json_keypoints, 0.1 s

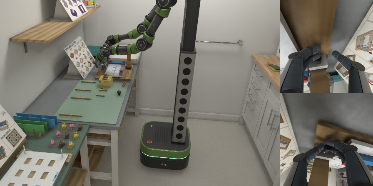R 637 -179 47, -7 48 -88, -90 -40 -15, 7, tips 0 -13 145, 12 8 145, -12 14 147. L 648 -47 51, 22 -36 -91, 97 5 22, 30, tips 0 24 145, 12 -23 147, -12 -23 146. Base. Camera 68 2134 949, 8 -88 -46, -99 -11 3
{"right": {"points": [645.3, -236.0, 152.1, 649.5, -173.3, 49.0, 625.3, -184.1, 45.0], "thumb": [0.0, -13.0, 145.0], "index": [11.5, 7.8, 144.8], "middle": [-11.5, 14.2, 146.7]}, "left": {"points": [621.5, -3.0, 159.7, 672.3, -45.3, 56.4, 623.5, -47.8, 45.6], "thumb": [0.0, 24.1, 145.3], "index": [11.5, -22.8, 146.7], "middle": [-11.5, -23.2, 146.3]}, "base": [0.0, 0.0, 0.000]}

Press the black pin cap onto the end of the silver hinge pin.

{"right": {"points": [645.2, -239.5, 151.8, 646.2, -178.2, 48.2, 628.1, -186.2, 45.2], "thumb": [0.0, -9.5, 144.0], "index": [11.5, 8.1, 144.8], "middle": [-11.5, 7.7, 144.4]}, "left": {"points": [621.9, -5.4, 159.3, 672.8, -47.8, 56.1, 623.8, -50.3, 45.2], "thumb": [0.0, 25.1, 145.3], "index": [11.5, -22.9, 146.6], "middle": [-11.5, -23.3, 146.3]}, "base": [0.0, -0.1, 0.000]}
